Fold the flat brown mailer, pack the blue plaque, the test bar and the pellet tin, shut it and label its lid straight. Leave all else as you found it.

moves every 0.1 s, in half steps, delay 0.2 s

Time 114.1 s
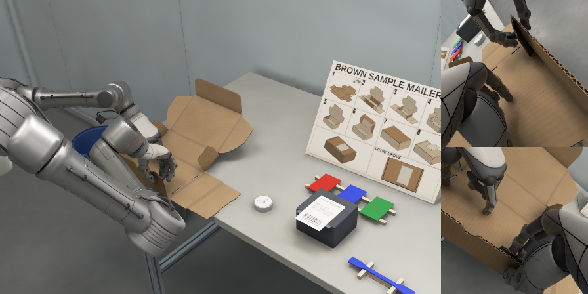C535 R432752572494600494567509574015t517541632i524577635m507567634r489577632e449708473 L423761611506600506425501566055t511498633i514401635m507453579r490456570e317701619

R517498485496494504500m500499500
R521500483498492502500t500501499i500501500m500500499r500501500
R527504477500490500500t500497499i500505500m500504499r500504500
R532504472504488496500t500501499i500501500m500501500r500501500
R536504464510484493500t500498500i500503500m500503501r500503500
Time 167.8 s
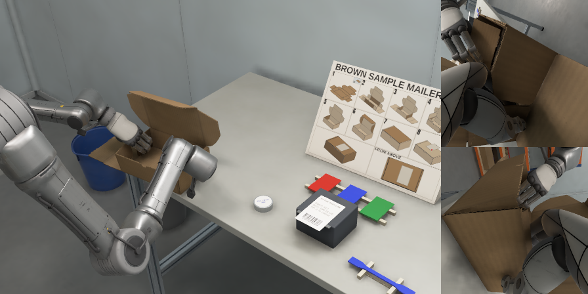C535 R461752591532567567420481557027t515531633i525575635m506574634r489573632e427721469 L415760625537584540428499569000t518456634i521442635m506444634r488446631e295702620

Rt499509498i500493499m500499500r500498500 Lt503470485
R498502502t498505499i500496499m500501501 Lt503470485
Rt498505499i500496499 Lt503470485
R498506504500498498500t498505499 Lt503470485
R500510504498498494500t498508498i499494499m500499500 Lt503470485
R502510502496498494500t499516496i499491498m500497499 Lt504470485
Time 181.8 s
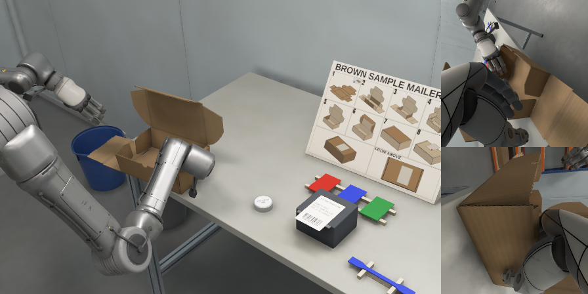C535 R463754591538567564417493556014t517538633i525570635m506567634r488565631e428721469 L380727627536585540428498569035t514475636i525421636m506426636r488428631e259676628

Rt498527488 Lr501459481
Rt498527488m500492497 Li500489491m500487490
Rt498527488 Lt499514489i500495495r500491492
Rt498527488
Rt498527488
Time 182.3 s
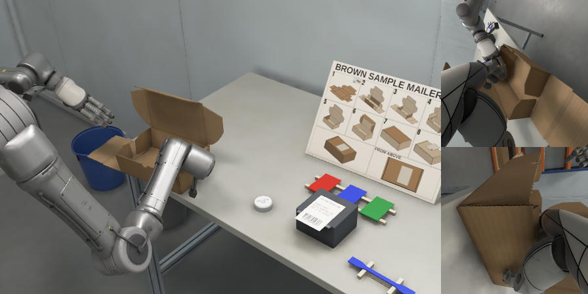C535 R463754591538567564417493556014t517538633i525570635m506567634r488565631e428721469 L380727627536584540428498569104t506533622i525360615m507358614r489362613e259676628

Rt498527488
Rt498527488 L504502498494494500500e504514494
Rt498527488 L514508497480486497500e509532486
Rt497527488 L526516495460474494500e517554475
Rt497527488 L536524496442460491500e524572463
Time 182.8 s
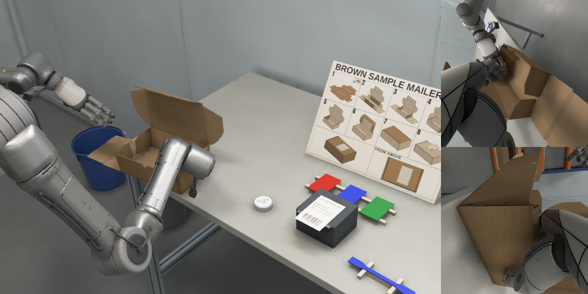C535 R463754591538567564417493556014t517538633i525570635m506567634r488565631e428721469 L381728627535585539427499568104t506539615i525358612m507357612r489357608e259677627

Rt497527488 L544528496424450490500e529590447
Rt497527488i499488497 L546532496409442487500e534602430
Rt497527488 L544532498395436486500e535608412
Rt497527488 L538532504383432484500e538606398
Rt497527488 L527534511379434481500e538598388
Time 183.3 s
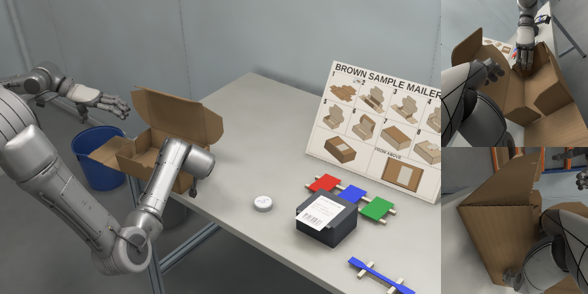C535 R463754591538567564417493556014t517538633i525570635m506567634r488565631e428721469 L390734624535594499410534527104t506539615i525358612m507357612r489357608e265696616

Rt497527488 L513536517381438480500e538586384
Rt497527488 L501538520387442480500e536570388
Rt497527488 L491540522401450481500e532554398
Rt497527488i499487496 L485536517421460482500e527540415
Rt496526488 L485528511443470485500e519526439
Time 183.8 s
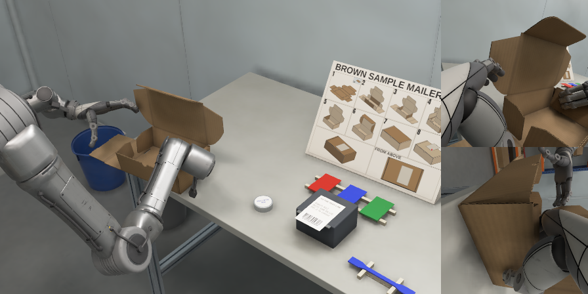C535 R463754591538567564417493556014t517539633i525570635m506567634r488565631e428721469 L397742625565551443426526439104t506539615i525358612m507357612r489357608e274719589

Rt496526488 L490516507466482492500e512514465
Rt496526488
Rt496526488
Rt496526488
Rt496526488
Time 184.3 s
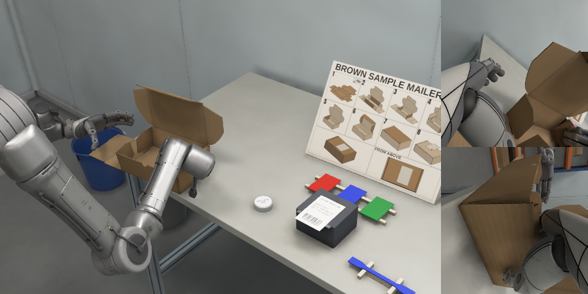C535 R463754591538567564417493556014t517539633i525570635m506567634r488565631e428721469 L395746629581517444444500417104t506539615i525358612m507357612r489357608e278725575

Rt496526488 L504502498500504500500
Rt496526488 L520514497500514500500
Rt496526488 L536526496500526500500
Rt496526488 L544528492500530500500
Rt496526488 L547524487500526500500
Rt496526488m500492496 L547518475502516500500
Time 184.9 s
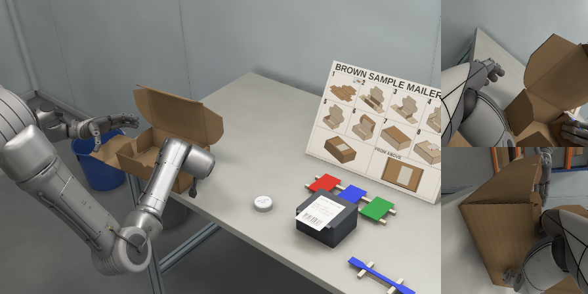C535 R463754591538567564417493556014t517539633i525570635m506567634r488565631e428721469 L399749628576517437436500423104t506539615i525358612m507357612r489357608e283725580

Rt495526488 L548510469
Rt495526488 L546506464
Rt495526488 L542502464
Rt495526488 L523500473
Rt495526488 L505498482500496500500
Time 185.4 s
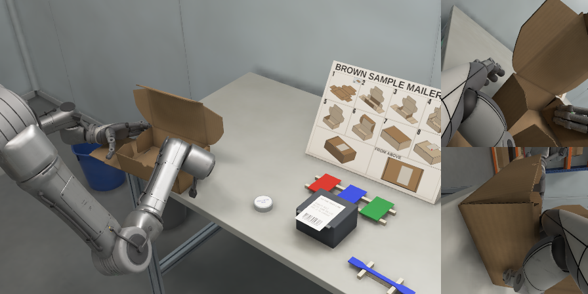C535 R463754591538567564417493556014t517539633i525570635m506567633r488565631e428721469 L411754621567517428427500432104t506539615i525358612m507357612r489357608e295725584

Rt495526488 L495500488500494500500
Rt495526488 L495500486500492500500
Rt495526488 L501500486500486500500
Rt495526489 L509498484500480500500
Rt495526489 L513498485500476500500
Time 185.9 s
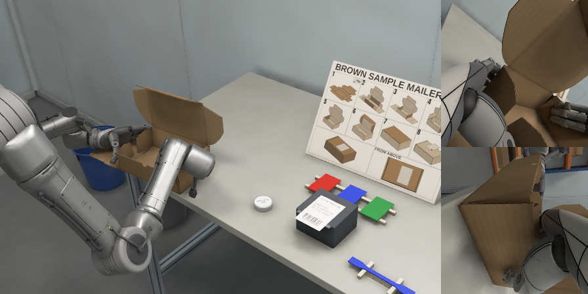C535 R463754591538567564417493556014t517539633i525570635m506567633r488565631e428721469 L414754617570517430429500429104t506539615i525357611m507357612r489357608e295726580

Rt495526488i498488496 L513498485500478500500m500502502r500502502e490508469
Rt495527488r501498500 L509498490500486500500t500497502m500505505r500505505e493502488
Rt495529487i499490497m500493497r501500500 L508496496t500499500m500507506r500507507e502500498
R492502502500500500500t495530487i500491498m500494498r500501500 L510498501m500505505
Rt495530487r500502500 L510498501m500505504r500505505
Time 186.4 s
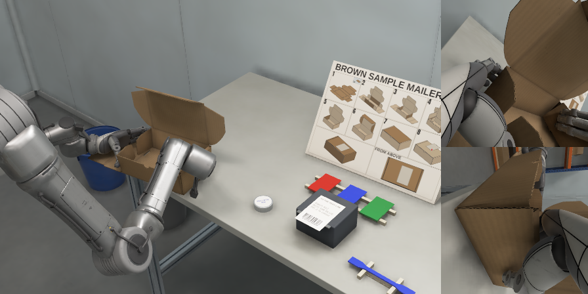C535 R464755591538567564418493556014t516536633i524568634m506566633r489564631e428721469 L416754614579518442441500419104t506540614i525357612m507360615r489359610e291728573

Rt495530487r499498500 Lt500498502i500501501m500500499r500502502
Rt495530487r500497499 Lt499494504i500503502m500501499
Rt495530486 Lt499490507i500505504m500502500
Rt495530487r500501500 Lt499490507i500505503m500503501
Rt495530487 Lt499490507
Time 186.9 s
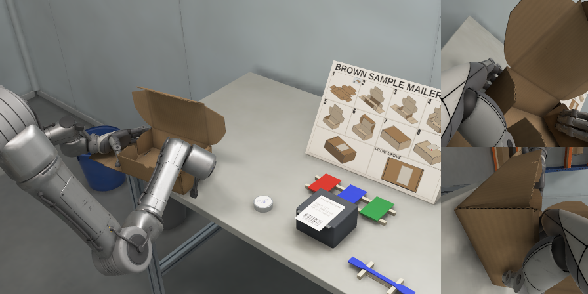C535 R464754591538566564418493556014t516536633i525568635m506566633r489564631e428721469 L416754615579518442441500420104t506540614i525359613m507364618r489365617e292728573

Rt495530487r500499500 Lt499490507i500503502m500503501
Rt495530487r500498499 Lt499490507
Rt495530487 L506498498t499490507
Rt495530487m500495498r500499500 L502502500500500498500t499490507
Rt495530487i499492498 L498504502500506498500t499490507m500502501
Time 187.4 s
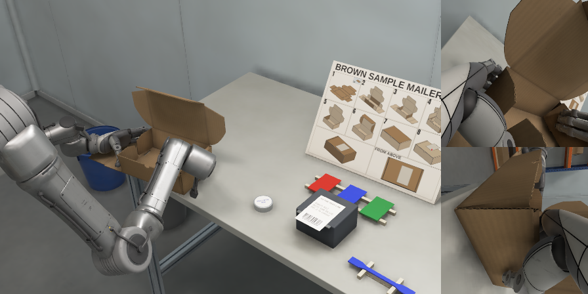C535 R464754591538566564418493556014t516536633i525568635m506566633r489564630e428721469 L416754615579518442441500420104t506540614i525361614m507365618r489365617e292728573

Rt495530487 L494508504500510500500t499493505i500501500m500499499r500498498
Rt495530487r500501500 L492508504500510500500t499499501i500498498m500495496r500494494
Rt495529487i499491497 L494504502t500503498i500495497m500493494r500493493
Rt495528487r500498499 L496500502500502500500m500494495r500494494
Rt495529487i498488496m500491497r500496499
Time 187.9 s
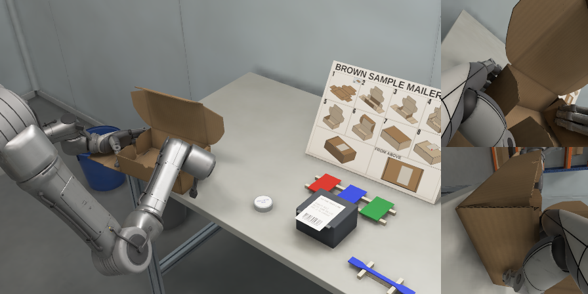C535 R463754591538566564418493556014t517538633i525569635m506567634r489565631e428721469 L415756616575517436435500424104t506536617i525361613m507362616r489361613e292727577

Rt495529488
Rt495529488
Rt495529487r500496499
Rt494529487 L498498498
Rt494529487 L494498496500496498500
Rt494529487 L492500494500494498500
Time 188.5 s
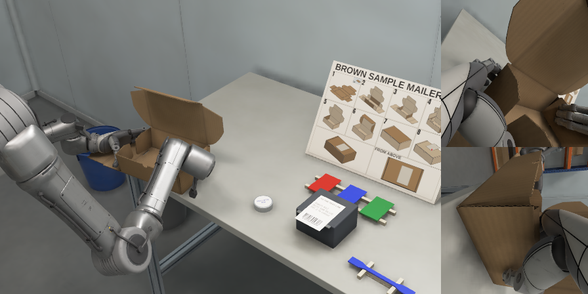C535 R463754591538566564417493556013t517538633i525569635m507567634r489565631e428721469 L414756616575518436435500424104t506539615i525358612m507357612r489357608e292727578

Rt494529487i499488497r500495498 L496500492500492500500
Rt494529487 L502500492500490500500
Rt494529487 L506500492500490500500
Rt494529487 L506498492500490500500
Rt494529487 L508498492500492500500
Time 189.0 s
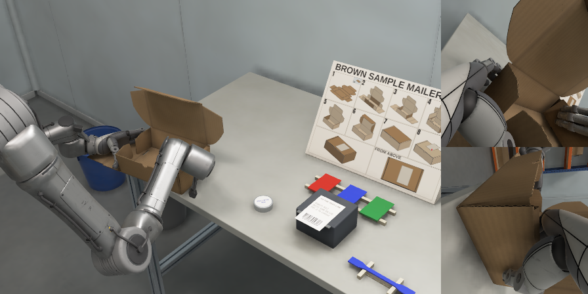C535 R463754591538566564417493556013t517538633i525569635m507567634r489564631e428721469 L414756615578517440439500421104t506539615i525357611m507357612r489357608e291728574

Rt494530487 L510498493500492500500
Rt494530486r500496499 L512496493
Rt494531486i499490497 L512496493500492498500
Rt494532485m499493497
Rt494532485i499492497
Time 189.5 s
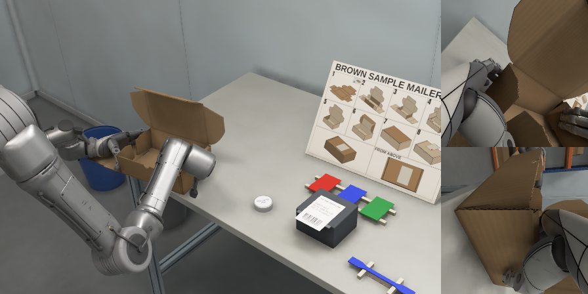C535 R464754591538566564418493556013t516537634i525568635m507566634r488563630e428721469 L415756614581518444443500418104t506540614i525357612m507357612r489357608e291728571

Rt494532485
Rt494533485
Rt494533486
Rt494533486i500492498
Rt493529487i500493498m500495498 Lt500499501i500503503m500502503r500502502
Rt492525490i500496499m500496499 L508498494t500496502i500506505m500505505r500505505
Rt493522492i500497500m500497499r500498499 Li500506506m500505505
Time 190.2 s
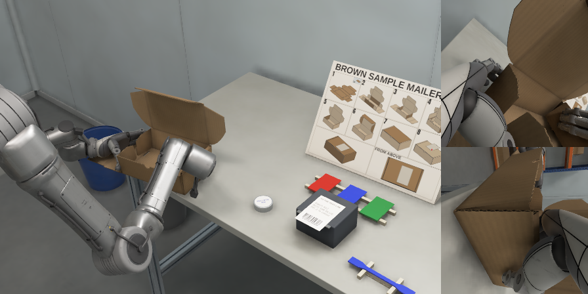C535 R464754591539566564418493556014t516536634i525567635m506565634r488563631e428721469 L415756614581518445444500417104t506540614i525357612m507357612r489357608e291728570

Rt494520493i500498500 Li500501500m500505504r500504504
Rt494519493m500498499 Lt501494504m500505504r500504504
R492502500t494519494i500499499r500499500 Lt501492508m500503502r500505505
Rt496513496m500499499 Lt500495506i500502501m499500500
Rt499504499i500499500m500499500r500499500 Lt499495504i500504503m500501500
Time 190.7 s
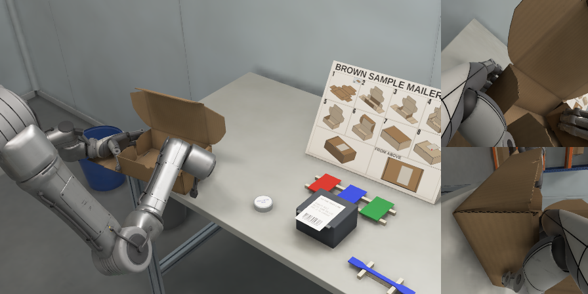C535 R464754591539566564418493556016t516535634i525568635m506565634r488563630e428721469 L415756613582517445444500417104t506540614i525359613m507363619r489364616e291729570

Rt500500499i500501500m500501500r500501500 Lt499493504i500505504m500503501r500503501
Rt500500499m500502500r500502500 Lt499497501i500503502m500502500r500502500
Ri500502500r500503500 Lt499495503i500501501m500501500
Rt501503499m500502500 Lt499495504i500503502m500501501
Ri500502500r500502500 Lt499494504m500502501
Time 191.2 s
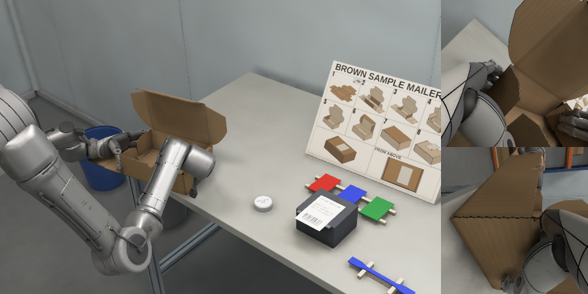C535 R464755591538567564418493556024t515528634i525570635m506567634r488564631e428721469 L416756613582517446445500417104t506539615i525362615m507365619r489368618e291729569

Rt501505499 Lt499493505i500504502m500502501
Rt501506499 Lt499492506i500504503m500502501
Rt501507499i499498500m500502501r500502501 Lt499491506i500504503m500502501
Rt501511498i499495499m500501501r500500501 Lt499490506i500505503m500502501
Rt501513498i499494499m500500501 Lt499490507m500503502
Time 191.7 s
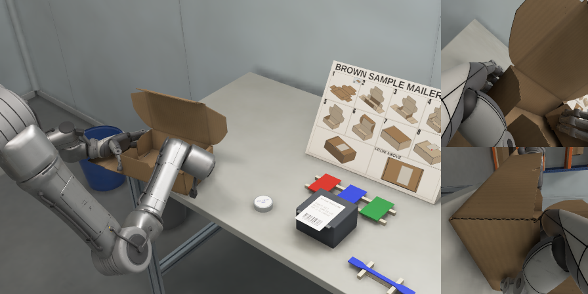C535 R463755591538567564418493556027t515527634i525572635m506568634r488566631e428721469 L416756613582517446445500416104t506538616i525363616m507366619r489368618e292729569

Rt501512498m500499500 Lt499491506i500505503
Rt501511498i500497499 Lt499491507m500503502
Rt500508498i500499500 Lt499491506i500505503
Rt500506498m500501500 Lt499491506
Rt500505499i500501500 Lt499494504i500503502m500502501
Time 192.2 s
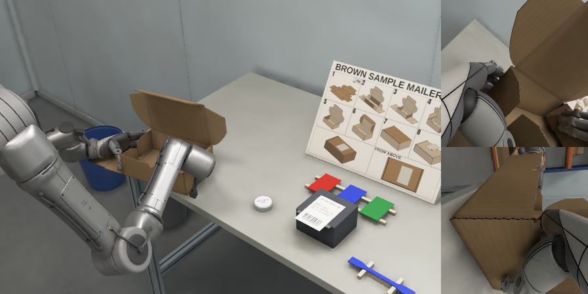C535 R464755591538567564418493556024t515528635i525569635m506569635r488566632e428721469 L416756613582517446445500416104t506538616i525365618m507367621r489368618e291729569

Rt500505499m500502500 Lt499494504i500502502
Rt500506499 Lt499493504
Rt500509498i500498499m501500500 Lt499492505i499504502
Rt501511498i500496499m500498500 Lt499491506i499505503m500503501
Rt501513498 Lt499490506
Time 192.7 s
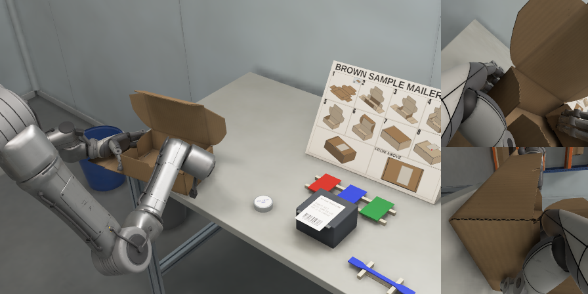C535 R464755591538567564418493556027t515527634i525571635m506570635r488566632e428721469 L416756613582517446445500416104t506537616i525365618m507367621r489368618e291729569

Rt501513498 Lt499490507i500505504m500504502
Rt500511498 Lt499489508i500506504
Rt500509498i500499500m500501500 Lt499488508i500507504m500505502
Rt500507498 Lt499490507i500505503m500504502
Rt500506498i500501500 L504498498t499494504i499501501m500502501r500499500
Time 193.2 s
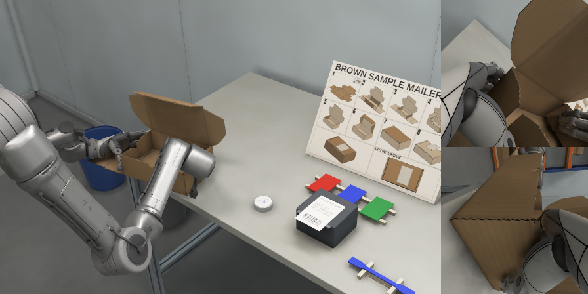C535 R464755591538567564418493556025t515528635i525570635m506569635r488566632e428721469 L416756613582517446445500416104t506536617i525366620m507368622r489368618e291729569

Rt500506498m500501500 Lt499495503i499500500m500501501
Rt500507498 Lt499496502
Rt500511498i500497500m500499500
Rt501516497i499494499m500498500
R498500498500498500500t502526493i499489497m500495498 Lt500495503i500502501r500501501
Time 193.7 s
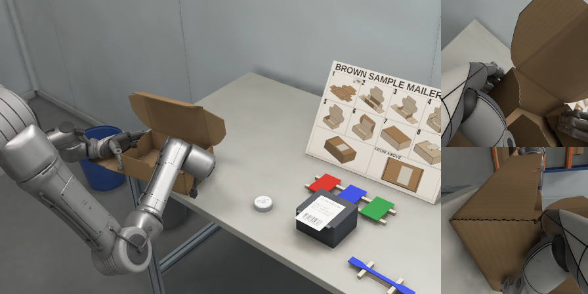C535 R464755591538567564418493556028t515526634i525571635m506570635r488566632e428721469 L416756613582517446445500416104t506537617i525366619m507368622r489367618e292729569

R500500498500496500500t503535487i498485495m500493497 Lt499494504i500503502
R500500500500494500500t503533487 Lt499493505m500503501r500501501
R498498502500492502500t502530488i499491497m500496499r500498500 Lt499491506i500504502r500502501
R498498500500492502500t501527490m500497500 Lt499490507
R498498500500494500500t500526489i499491497m500496499r500498500 Lt499489507i500504502
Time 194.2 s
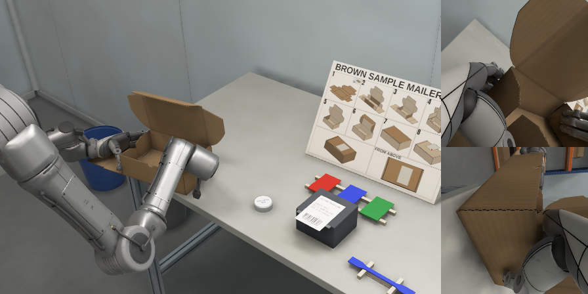C535 R465755590537567565416494554008t517537632i524562633m506563632r488566632e430720468 L416756613582517446445500417104t506538616i525367620m507369623r489368619e291729569

R496498500500496500500t500526489i499489496m500494498r500497500 Lt499489508m500503501
Rt500526489i499488496m500493498 Lt499488508i500505503r500501501
Rt500526489 Lt499488508
Rt500526489r500494498 Lt499493504i500502501m500501500
Rt499527488i498490496 Lt499495503i500501500
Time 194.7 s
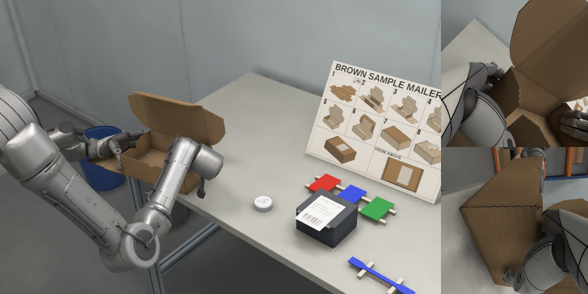C535 R466755590534567566414493551006t517539633i525561633m507562633r488563632e433719469 L416756613582517446445500417104t506537617i525367620m507369623r489369620e291729569

Rt499527488r500496498 Lt499494503
Rt499527488r501498499
Rt499527489i499491497m499494497r501497499 Lt499493505i500502502
Rt499527489r500496498 Lt499492506m500502501
Rt498524490i499493497m500495497 Lt499491506i500503502
R496500500500498498500t496517494i499497499m500497498r500497499 Lt499491506r500501501
R498500498500498496500t495513496i499500500m500498499r500498499 Lt499494504i500501501m500501501
R500500498500498496500t495509497i500501500m500498499r500499499 Lt499494503m500501500
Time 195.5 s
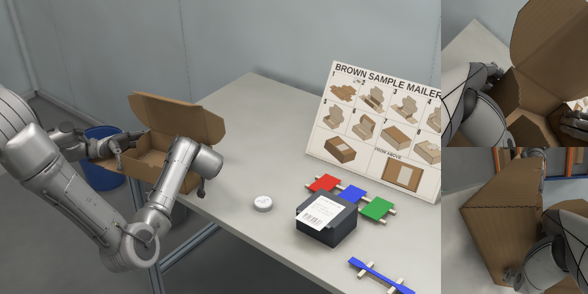C535 R466755590534567566414494551006t517539633i525561634m506561633r488561631e433719469 L416756613582517446445500417104t506537616i525367620m507369622r489370620e291729569

R500502498500498496500t495507498m500499499 Lt499495503
R500506498500500496500t496506498r501500500
R498512496500500496500t496504499m500499500 Lt499493505i500503502m500502501r500502501
R496516496500500496500t496504499i500500501m500499500 Lt499493505
R496518496t497504499 Lt499492505
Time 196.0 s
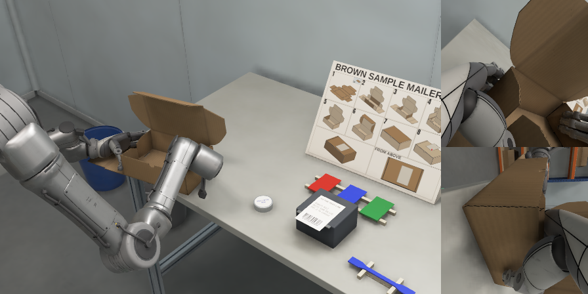C535 R466755590536565567413497550009t517538633i525563634m506563633r489562631e433718468 L416756613582517446445500416104t506537616i525366620m507368622r489370620e292729569

R496516496500500498500t497505499i500499500m500499500r499500500 Lt499495503i500501500
R498520498t497505499r499499500 Lt499495503
R498524498t497505499 Lt499495503
R498526498t500506498m500501501
R498524498t500506499i500499500
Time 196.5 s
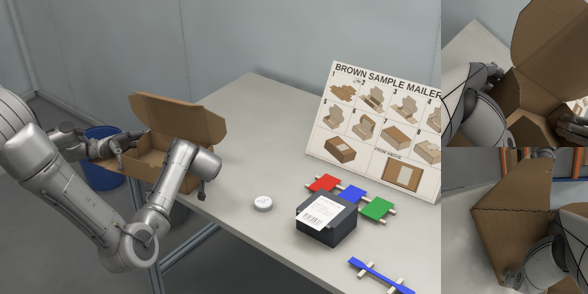C535 R466758590537566566414499550010t516537634i525563635m506563634r488562631e433719468 L416756613582517446445500417104t506536617i525367620m507369623r489370621e292729569

hold
R500514500t500505499
R500506500 Lt499495503i500502501
R500504500 Lt499494504
Lt499493505i500503502
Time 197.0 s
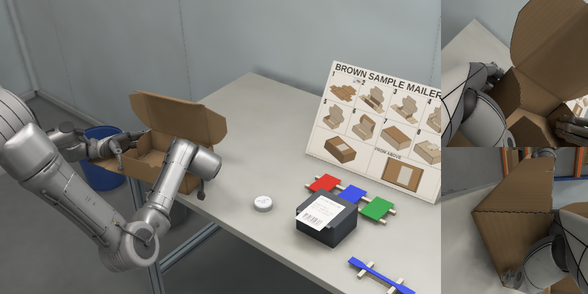C535 R466758590537568564414499551010t516537634i525563635m506563634r488562631e433718469 L416756613582517446445500416104t506536617i525366620m507369623r489371621e292729569

Lt499492505m500502501
Lt499492505
Rt500507498r500499500 Lt499495503i500502501m500501500
R498504500t501510497i499497499m500499500r500498499 Lt499495503
R498502500t501508498 Lt499495503
R498500500t500503499i500499500r500499500 Lt499494504m500502501
R498498500t500499500i501501500m500501500r500501500 Lt499493505i500503502
R498496500506496496500 Lt499492505
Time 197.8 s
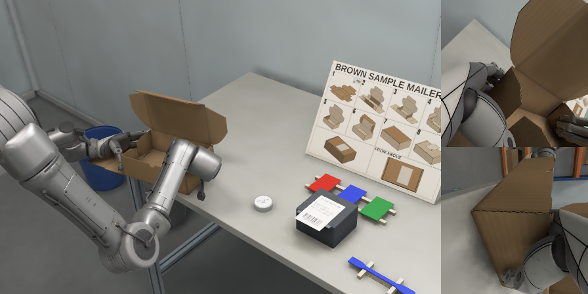C535 R466758590537567565414499551010t516537634i524562635m506563635r488561631e433719468 L416756613582517446445500417104t506536617i525367620m507369623r489371621e292729569

Rt500499500i500502500m500502500r500502500 Lt499493505
Rm500502500r500502500 Lt499495503i500502501
R498498498t500500499i500502500m500503500r500503500 Lt499493504i500503502m500503502
Rt500498499i500505500m500505500r500506500 Lt499493504i500504502
Ri500506500r500507500 Lt499493504m500503502r499501501
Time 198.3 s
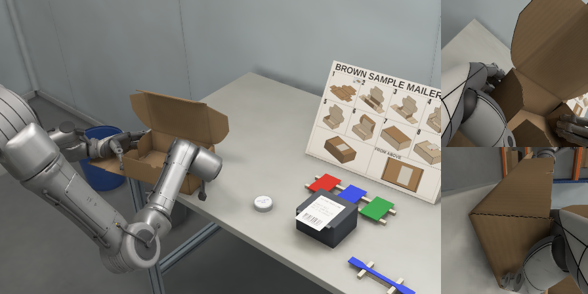C535 R466758590537565566413499549017t515532635i525566635m506565635r488563631e433718468 L417756613582517446445500417104t506533620i525369621m507371624r489371621e292729569

Rt500500499m500503501 Lt499493503i500503502m500502501
Ri500502500 Lt499494503i500503502m500502501r500501501
Lt499494503i500504502m500502501r500502501
Rt500502500 Lt498493502i500505502m500503501
Rt500504500i500498500m500499500r500497500 Lt498492504i500507504m500505503r500502501
